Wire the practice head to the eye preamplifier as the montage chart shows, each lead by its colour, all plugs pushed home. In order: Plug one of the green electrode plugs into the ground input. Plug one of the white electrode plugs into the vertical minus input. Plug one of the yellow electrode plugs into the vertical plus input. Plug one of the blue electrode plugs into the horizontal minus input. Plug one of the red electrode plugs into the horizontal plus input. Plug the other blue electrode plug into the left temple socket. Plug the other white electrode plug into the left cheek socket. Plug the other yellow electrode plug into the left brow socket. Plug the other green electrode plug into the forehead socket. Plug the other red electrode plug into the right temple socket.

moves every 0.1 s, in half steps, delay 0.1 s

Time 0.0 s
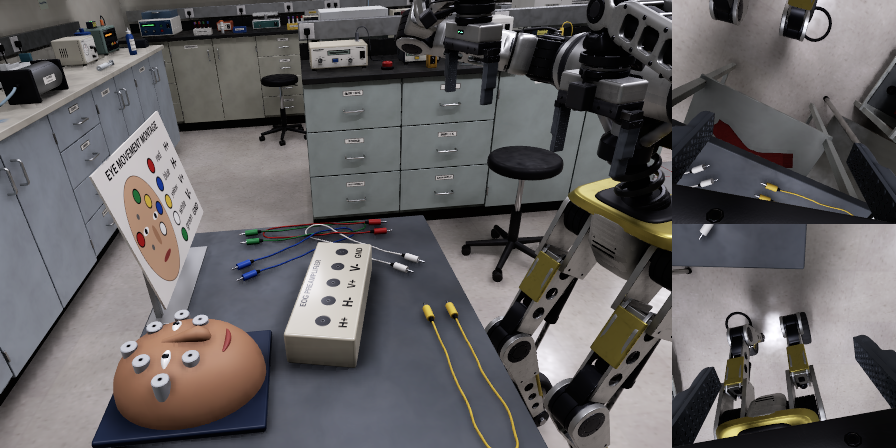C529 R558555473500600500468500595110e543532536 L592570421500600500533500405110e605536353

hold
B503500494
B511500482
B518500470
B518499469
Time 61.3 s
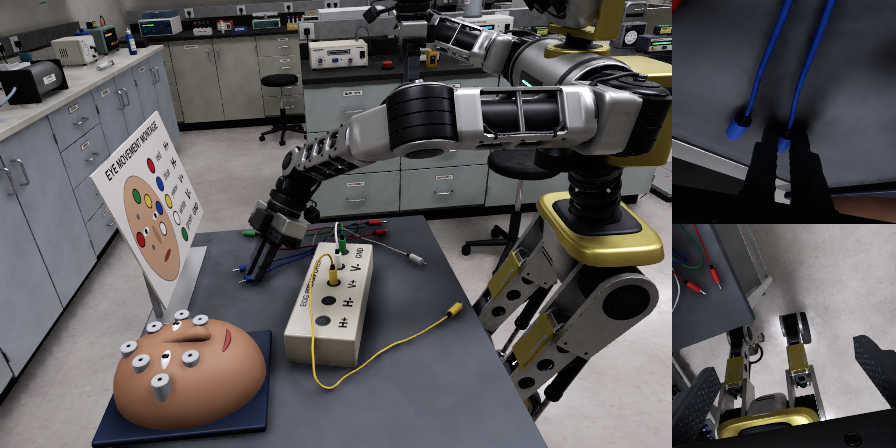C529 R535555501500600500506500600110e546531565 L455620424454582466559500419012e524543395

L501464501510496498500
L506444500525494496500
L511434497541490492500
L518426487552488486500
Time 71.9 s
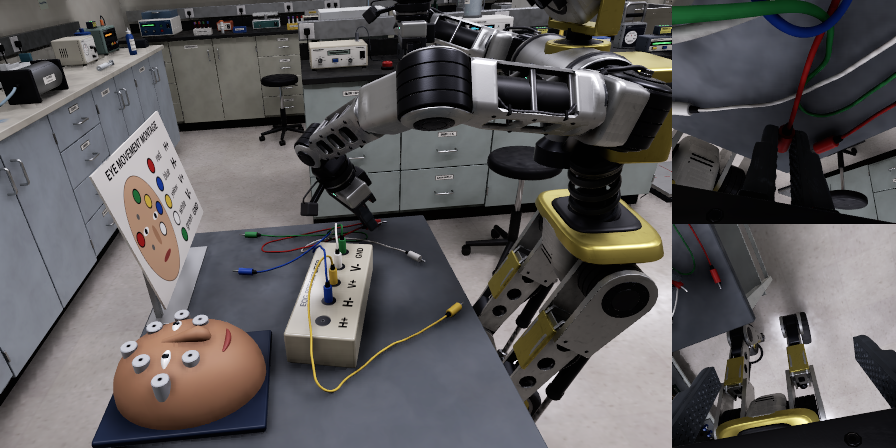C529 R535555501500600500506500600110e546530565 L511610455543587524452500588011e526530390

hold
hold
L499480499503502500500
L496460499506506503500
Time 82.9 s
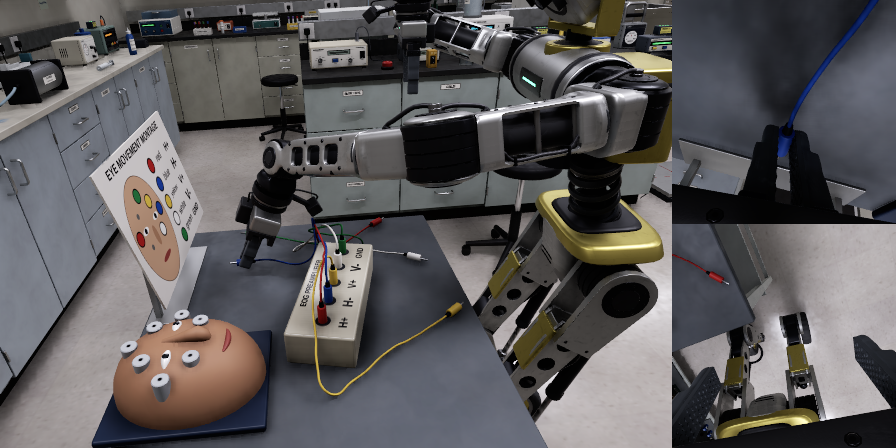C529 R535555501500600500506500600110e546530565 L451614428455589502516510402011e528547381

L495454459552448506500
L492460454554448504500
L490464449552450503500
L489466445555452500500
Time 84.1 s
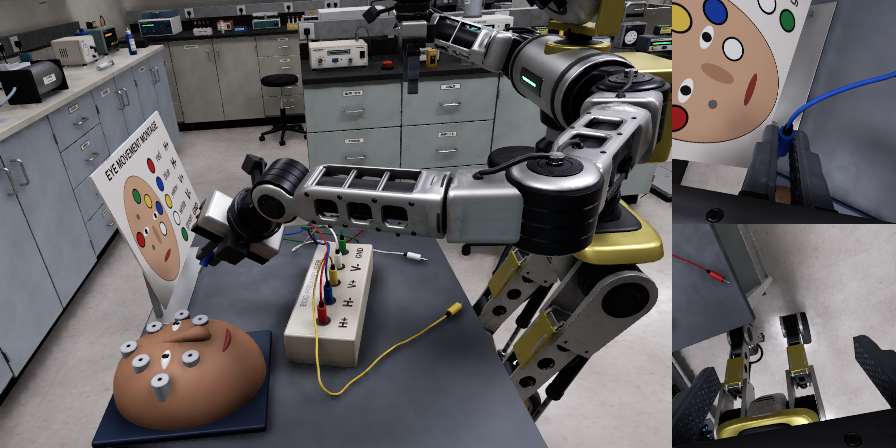C529 R535555501500600500506500600110e546530565 L444590394435563544576558529011e550553351

L486480442562468481500
L484486441563472480500
L484496444562474479500
L485512464552480480500
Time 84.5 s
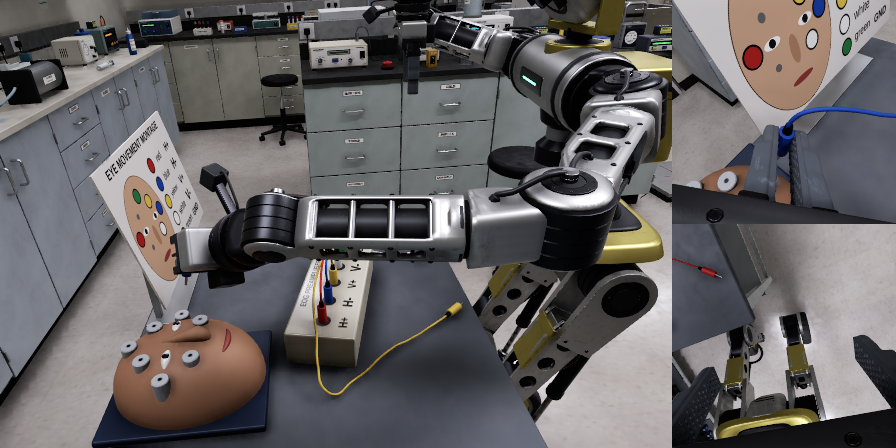C529 R535555501500600500506500600110e546530565 L441587381432549555571525566011e550558352

L487528482541484483500
L489532495522492491500
L494528500
L497516503500498500500
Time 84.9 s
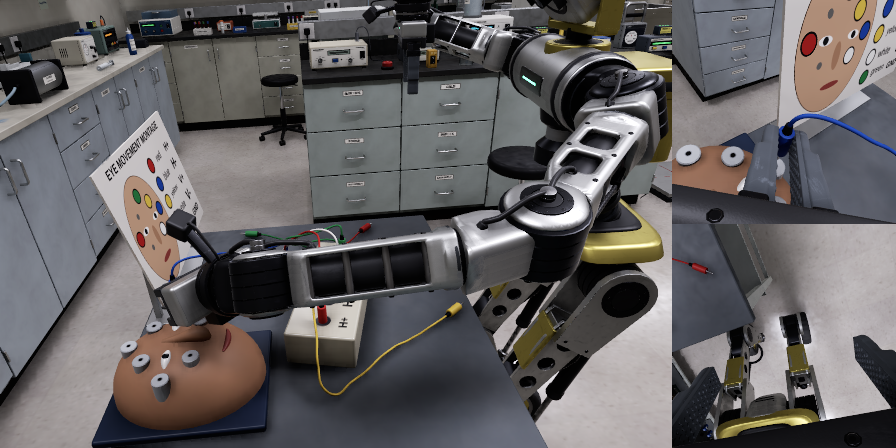C529 R535555501500600500506500600110e546530565 L439592378432542560566500575011e547562355

hold
hold
hold
hold
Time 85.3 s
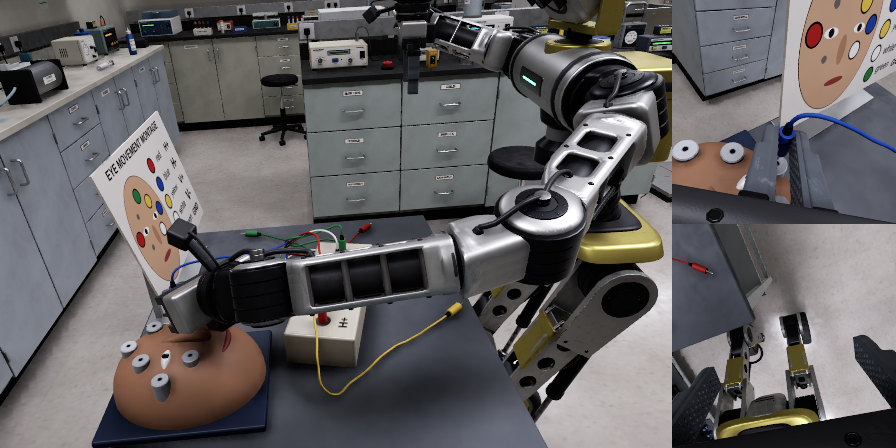C529 R535555501500600500506500600110e546530565 L438593378431542559565500576011e548562355

L503504500
L503508500
L503512500
L500514500
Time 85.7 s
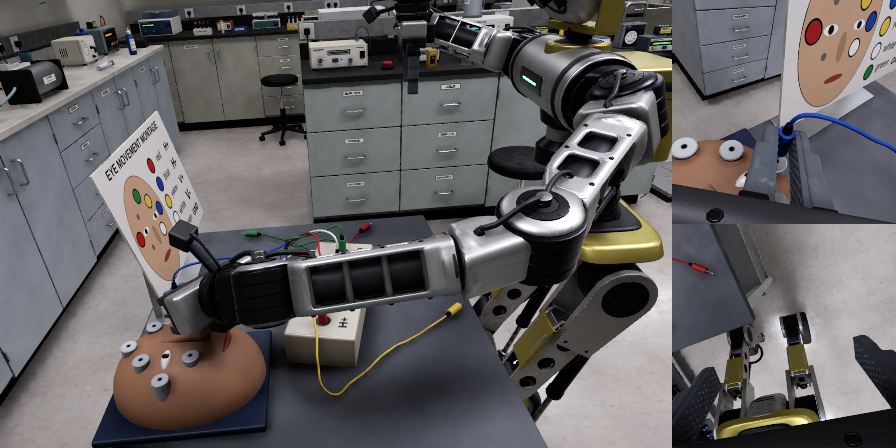C529 R535555501500600500506500600110e546530565 L439594378431542559565500576011e548563355

L500514500
L501512499
hold
hold
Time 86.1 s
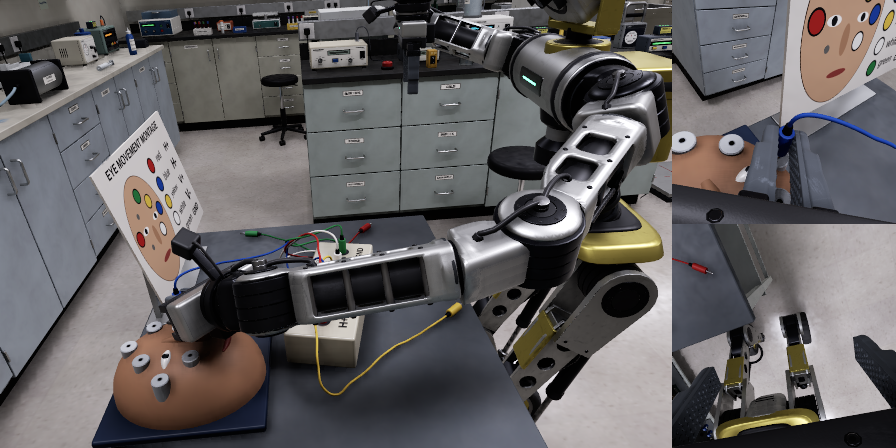C529 R535555501500600500506500600110e546530565 L439596378431541559565500576011e548564355

hold
L501520499
L503534500
L503538500
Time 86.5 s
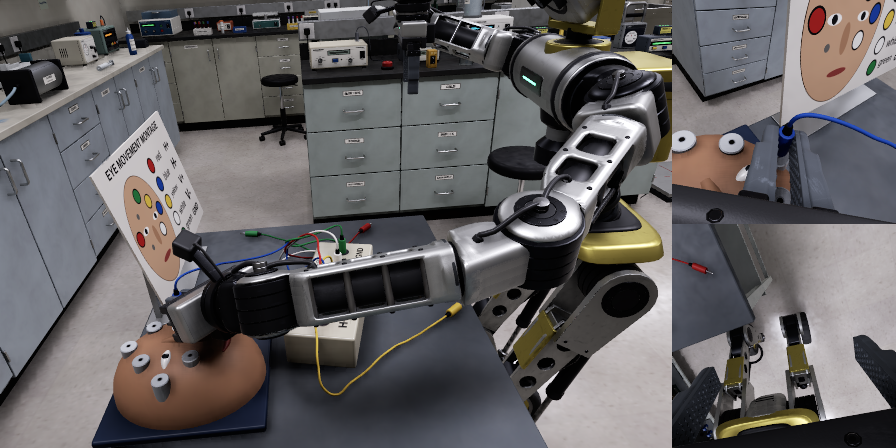C529 R535555501500600500506500600110e546530565 L439597378431541559565501576011e548565356

L503540500
L504536498497502494500
hold
hold
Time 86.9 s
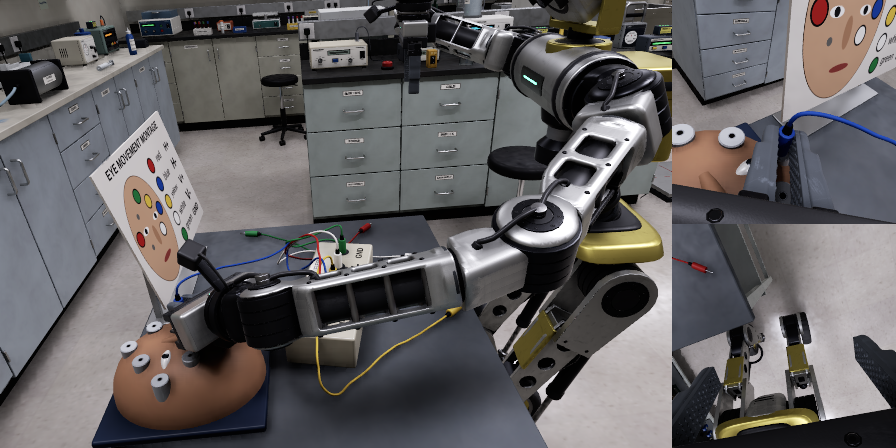C529 R536555501500600500506500600110e546530566 L439599378430538560565501576011e547567357

L503514500
L503496500
L503492500
hold
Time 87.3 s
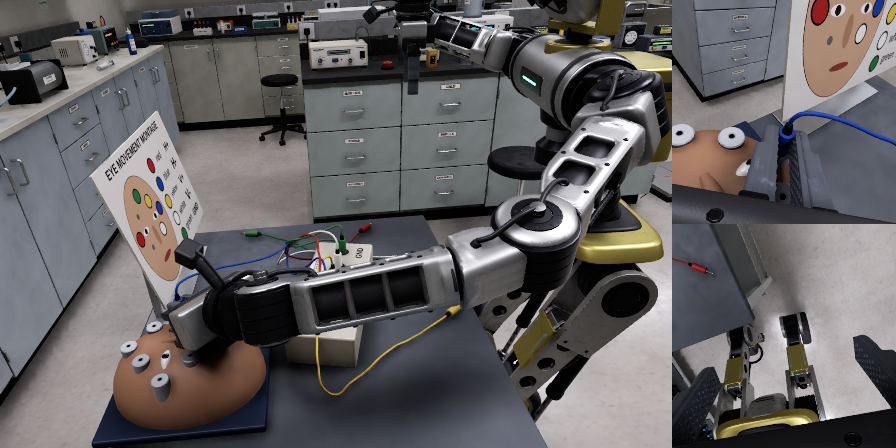C529 R535555501500600500506500600110e546530566 L439599378431541559565500576011e548565356

hold
hold
L504492498500500500514
L504492498500500500512
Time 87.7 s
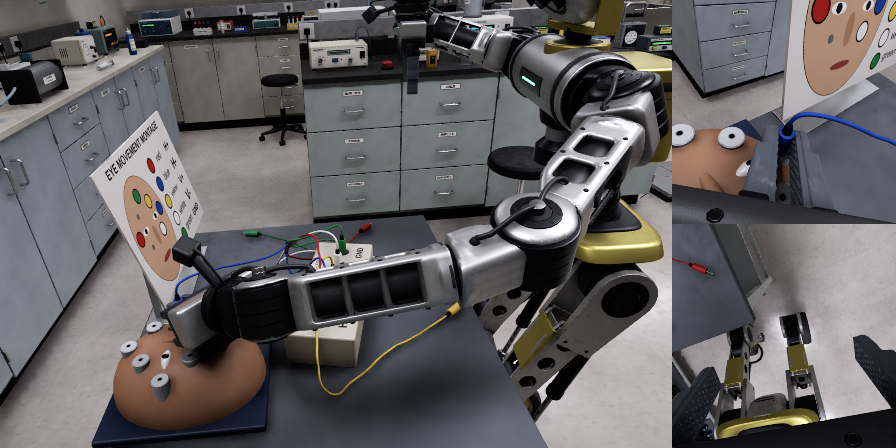C529 R535555500500600500506500600110e546530565 L439599378431542559565500576017e548565356

hold
hold
L500498500
L508486494
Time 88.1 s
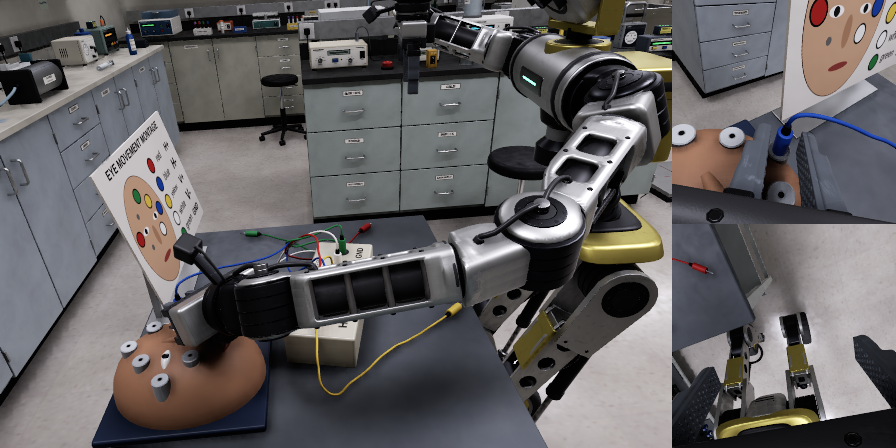C529 R535555500500600500506500600110e546530565 L439598378431542559565500576023e548565355

L519472485
L528458474
L535450472500500497500
L555444483490502490500
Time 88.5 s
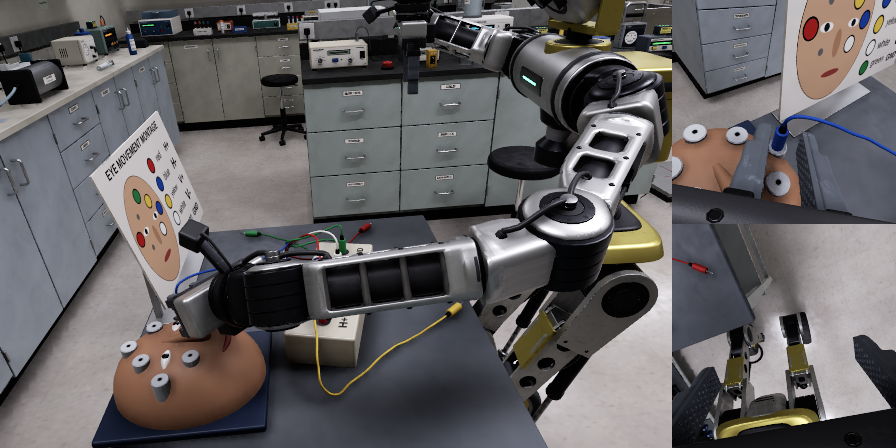C529 R535555500500600500506500600110e546530565 L445589373431543559565500576023e554560349

L574448501480502481509
L584470533471500472500
L584496566465500467500
L583510584464500466500
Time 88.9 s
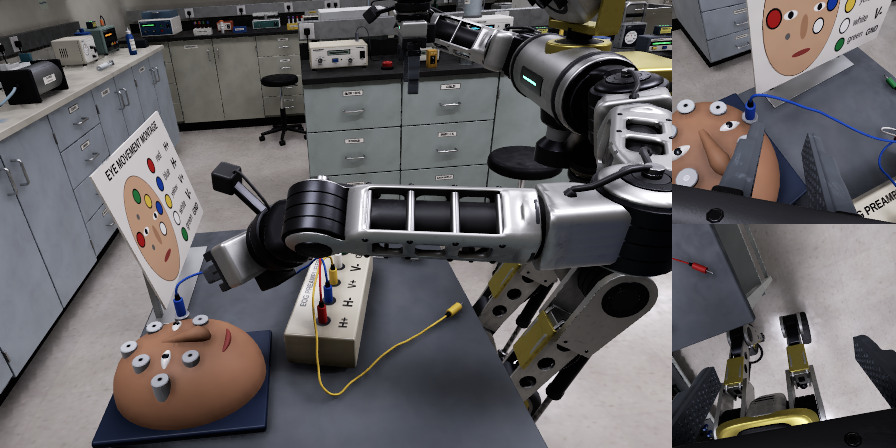C529 R535555500500600500506500600110e546530565 L462583380442565548566503575032e565550341

L582512586464500466500
Re500500500 L582508586464502463500e473472513
L582504586464502463500e455472524
L583500584464502463500e443472534
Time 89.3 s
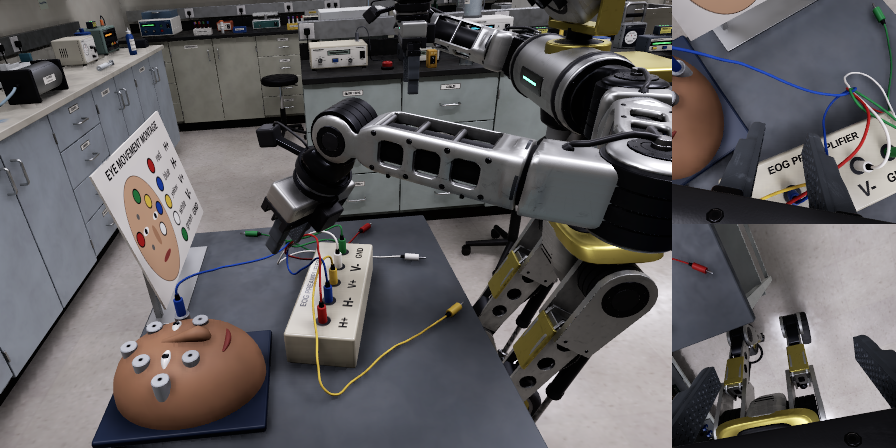C529 R535555500500600500506500600110e546530565 L477584395459586531567506574032e563546342

L584500585464502463500e432470546
L583500584464502463500e424464560
L583504584465504461500
L583510581465504461500
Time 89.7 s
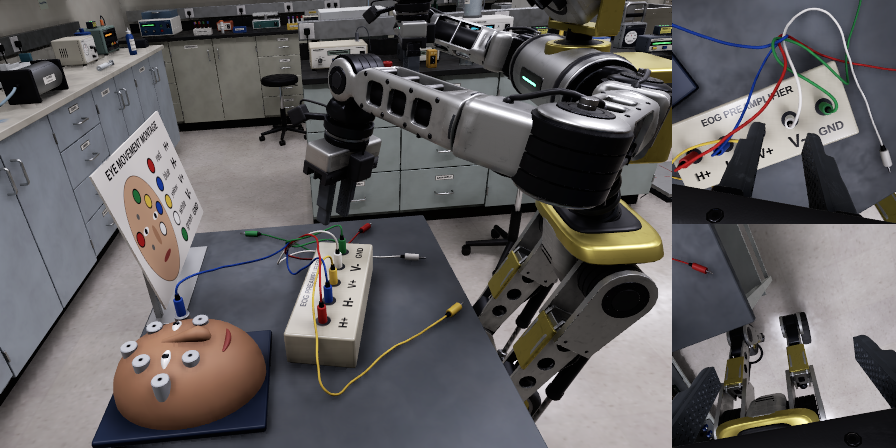C529 R535555501500600500506500600110e546530565 L497585415487599503570507571032e546538355

L581518580465502461500
L576530580468502461500
L571542579468502461500e436486611
L565558568469502463500e448494610
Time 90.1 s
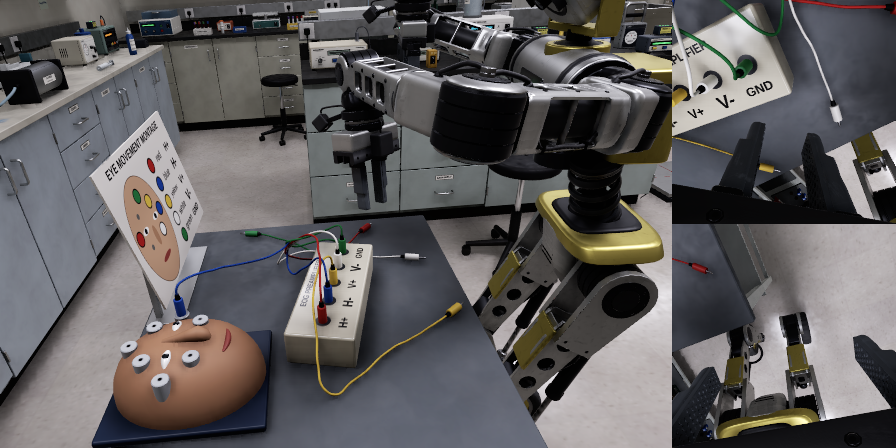C529 R535555500500600500506500600110e546530565 L514591432515596478573504569032e530535377

L557568554472502465500e459506607
L546570533477502470500e472522581
L534562513482502478500
L521550501488500486500
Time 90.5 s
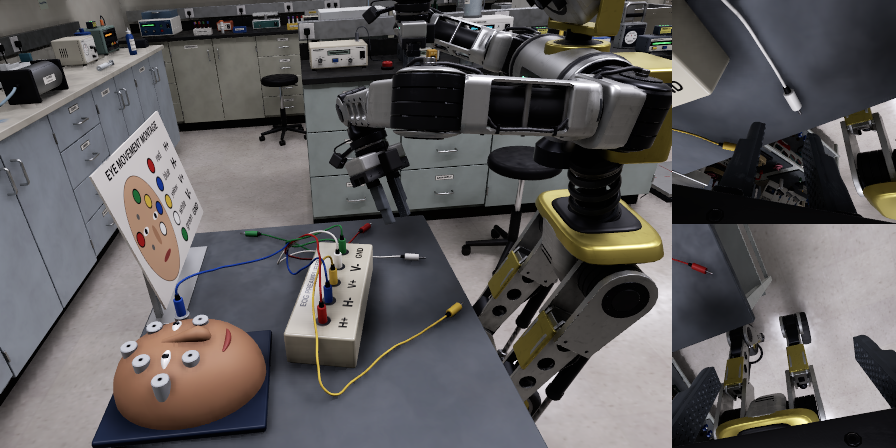C529 R535555501500600500506500600110e546530565 L524605440535585460574501567032e524539395

L514538497493500490500
L506520497
hold
L500500500
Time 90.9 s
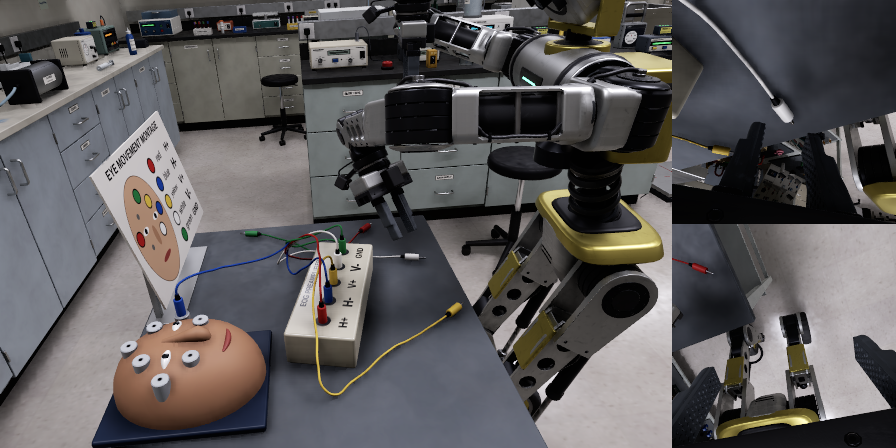C529 R535555501500600500506500600110e546530565 L526610439539582457574500567032e523542397

hold
L500502500501498501500
L501508496502486504500
L503514491503474506500
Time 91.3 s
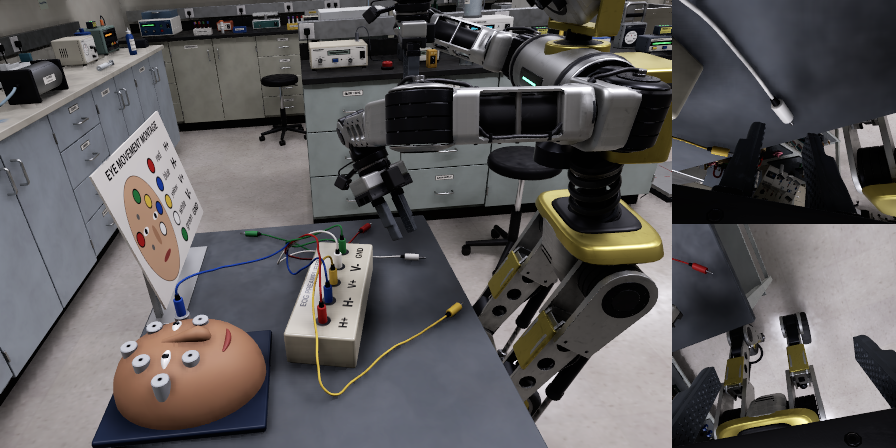C529 R535555501500600500506500600110e546530565 L526611439539583460571501570032e523542396

L504518490504468507500
L504520490506466506500
L504520490506466506500
L505520491504470504500
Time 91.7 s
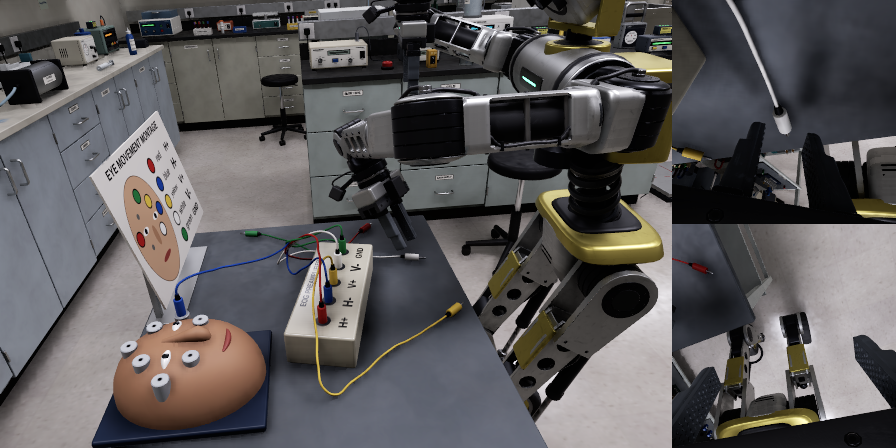C529 R535555501500600500506500600110e546530565 L527615437544586473552500585032e525544387

L508522494503482503500
L510522495501492501500
L510518495
L507514496
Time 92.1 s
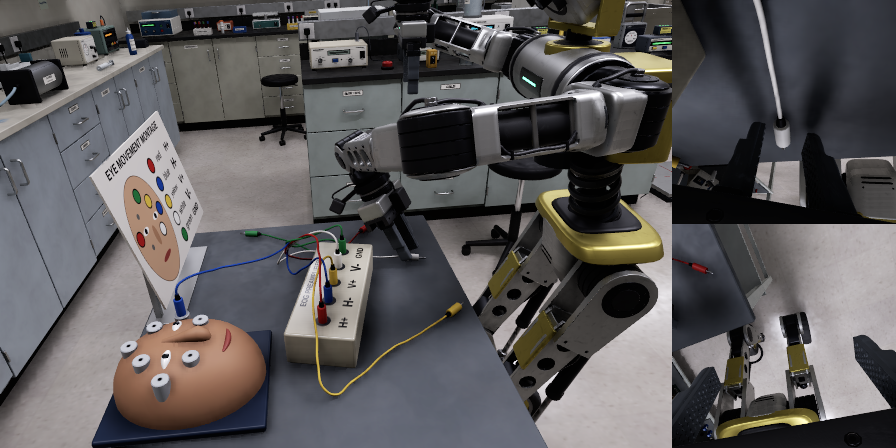C529 R535555501500600500506500600110e546530565 L529619436545587478544500590032e526547384

L503508497
hold
hold
L499500499500500500468
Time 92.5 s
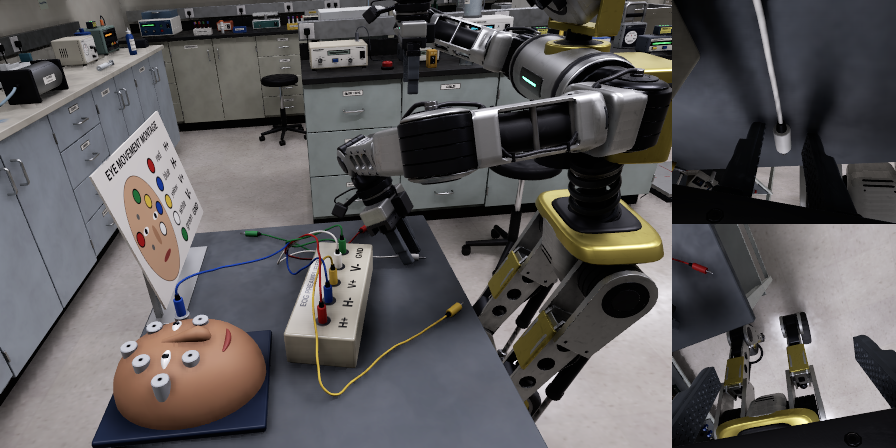C529 R535555501500600500506500600110e546530565 L529620435545587478544500590032e526547384

hold
L500500500
hold
hold
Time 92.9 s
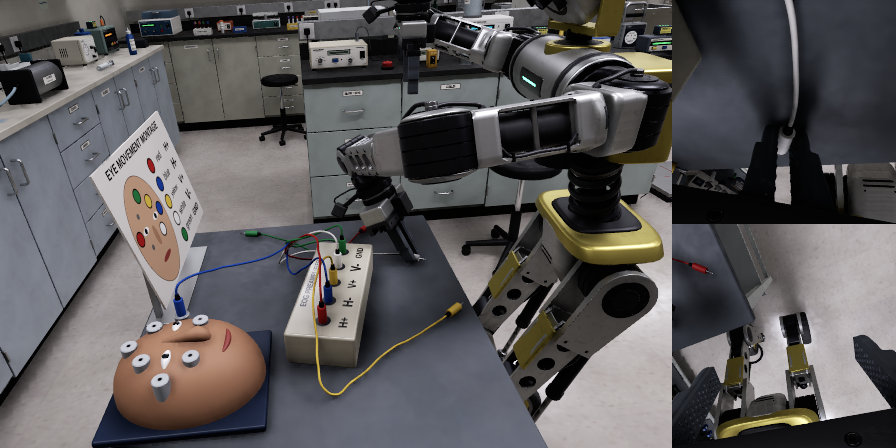C529 R535555501500600500506500600110e546530565 L529620435545587478544500590011e526547384

hold
L497482503
L492462506
L485444507500500503500
L478430509500500506500
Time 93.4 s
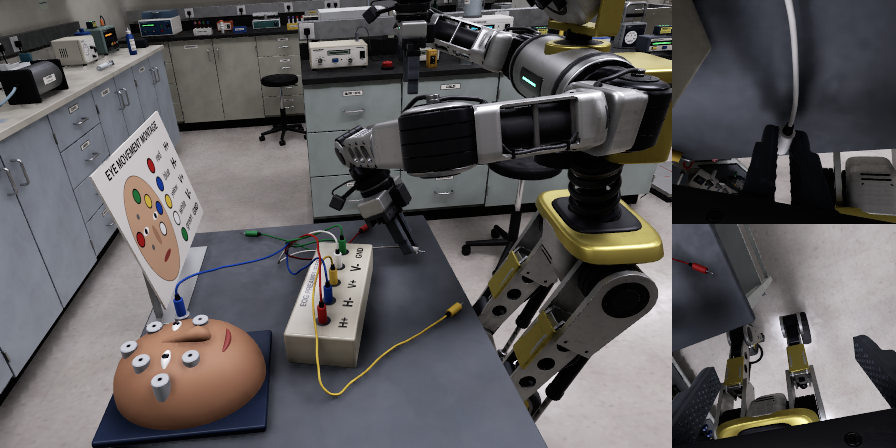C529 R535555501500600500506500600110e546530565 L528615436545587478544500590011e526545384

L461416510498498520500
L444404510498494534500
L430402510500492544500
L418404508501492545500e517430502
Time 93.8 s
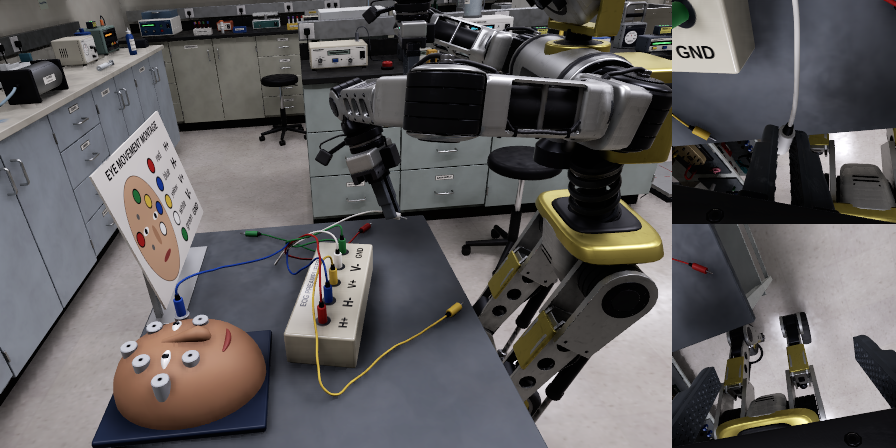C529 R535555501500600500506500600110e546530565 L516594439524595479540510591012e528531384

L407410500503492547500e518440498
L396420487504492548500e520452491
L393438468505492547500
L393456451507492545500
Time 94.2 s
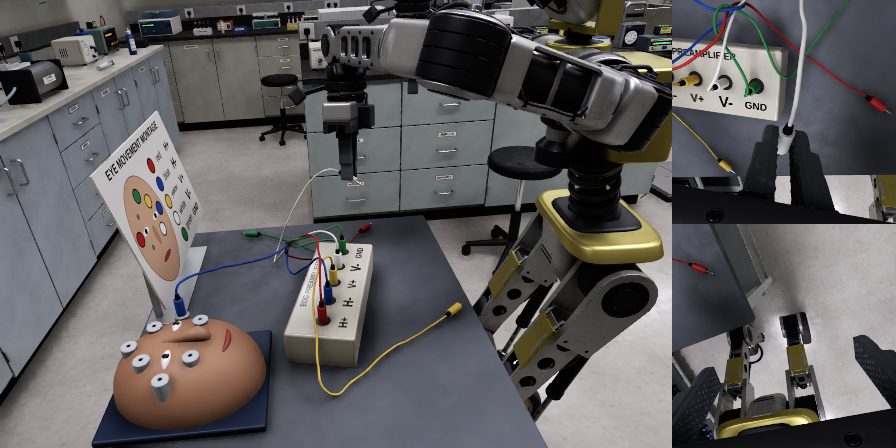C529 R535555501500600500506500600110e546530565 L495576436492598482529519594012e533520382

L394476435508492546500
L396492424510492548500
L404500409511492546500
L412504398513492545500
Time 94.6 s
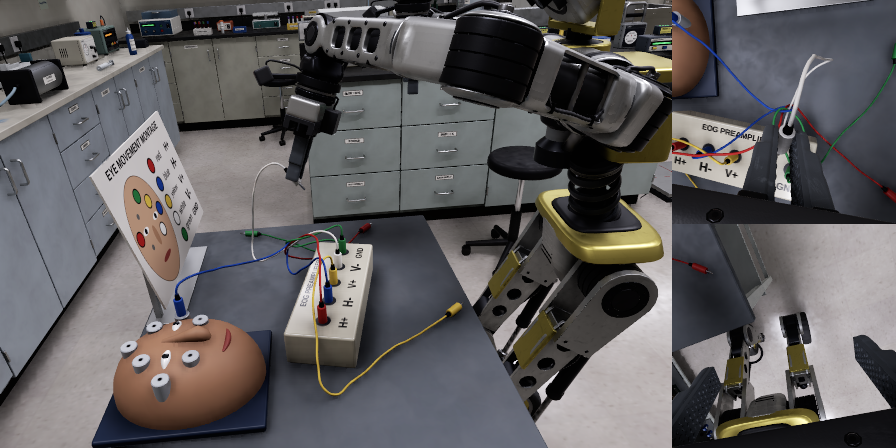C529 R535555501500600500506500600110e546530565 L473573420461591488516520597011e538523369

L425504390514494546500
L438504386515494545500e563536419
L451504380515496545500
L460504379518496545500
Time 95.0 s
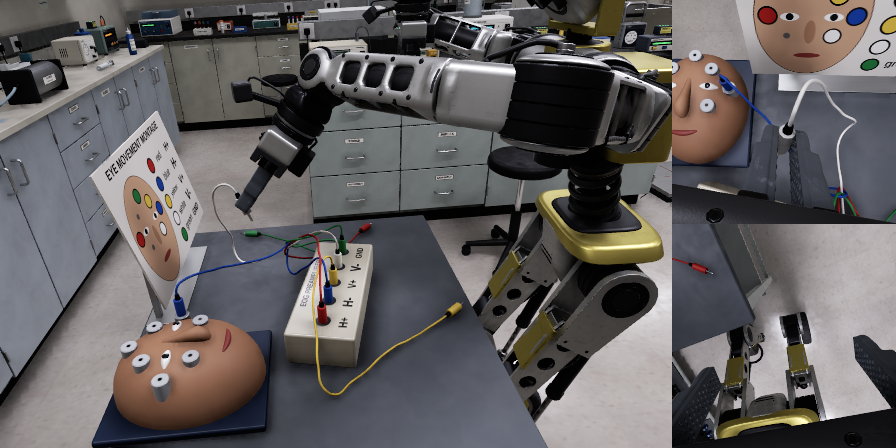C529 R535555501500600500506500600110e546530565 L459573399436577494506514599011e547529357

L464514381518496542500
L466524391518498539500
L471542426512500531500
L478558462508500518500
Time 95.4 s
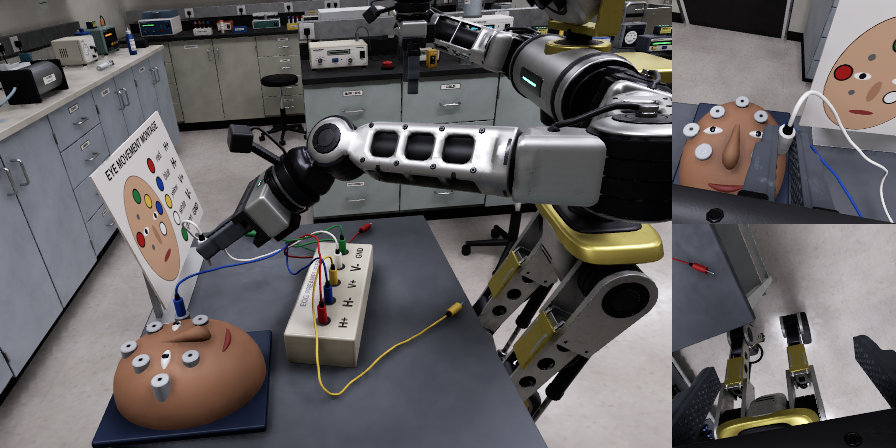C529 R535555500500600500506500600110e546530565 L452577374416555501502502600011e561540344

L481558488503498508500
L486550498e485512507
L492538503500500500500e483504509
L494530503
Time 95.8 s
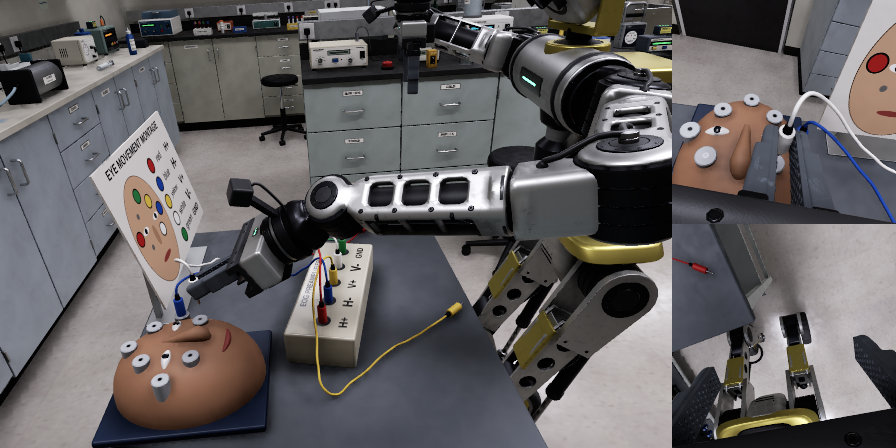C529 R535555501500600500506500600110e546530565 L448588372413550501501500600011e561545343

L496516502
L499506501
hold
hold
hold
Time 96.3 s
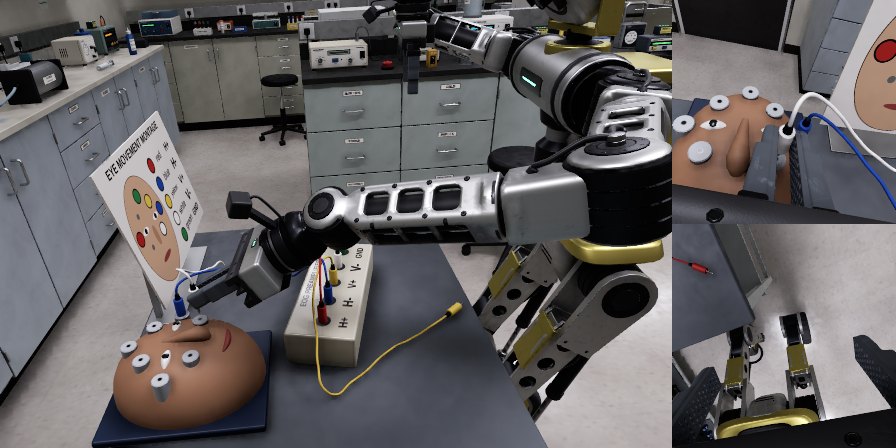C529 R535555501500600500506500600110e546530565 L447591372413550502502500600011e559546344

L500506497
L500512497
L500514497
L500512500
L500514500
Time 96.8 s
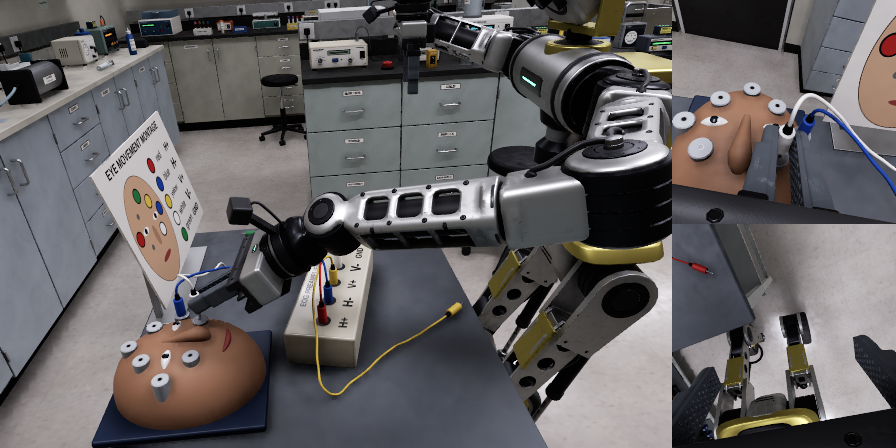C529 R535555501500600500506500600110e546530565 L447594372413550501502500600011e559547344

L500512500
L501510499
L501508499
hold
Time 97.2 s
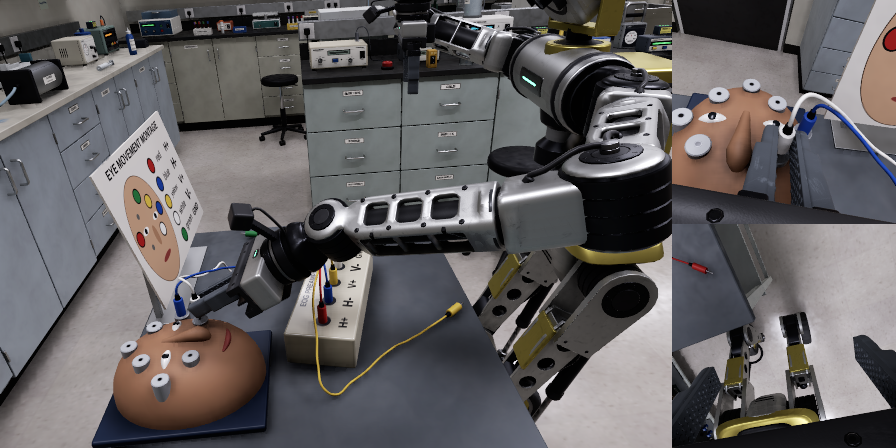C529 R535555501500600500506500600110e546530565 L447595372413549502502500600011e559547345

hold
hold
L501518499
L503532497
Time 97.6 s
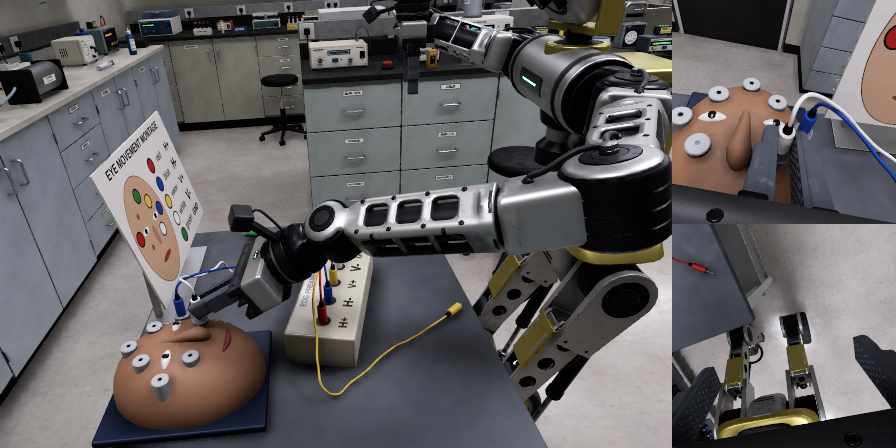C529 R535555501500600500506500600110e546530565 L447595372413549502502500600011e559548345

L503538497
L501542496
L503536497
hold
